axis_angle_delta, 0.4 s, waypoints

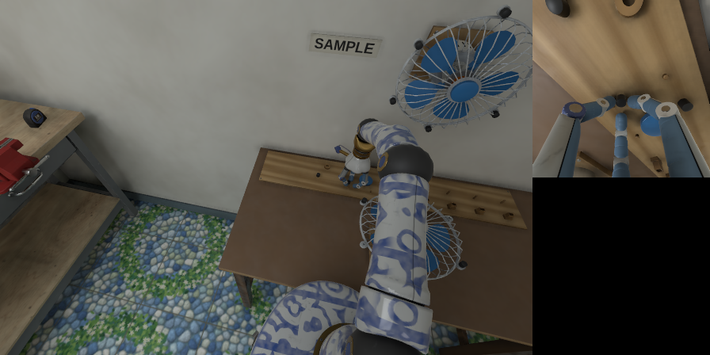R 662 -25 784, -6 -4 -100, 43 -90 1, 21, tips 0 -18 147, 16 10 147, -16 9 146. Base. Camera 14 168 1548, 61 14 -78, 23 -97 0

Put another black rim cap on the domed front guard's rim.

position: -0.1 0.0 0.0; gripper: 0.0; thumb: 0.0 0.6 -0.2; index: -0.8 -0.5 -0.3; middle: 0.6 -0.4 -0.2
base: 0.0 0.0 0.0
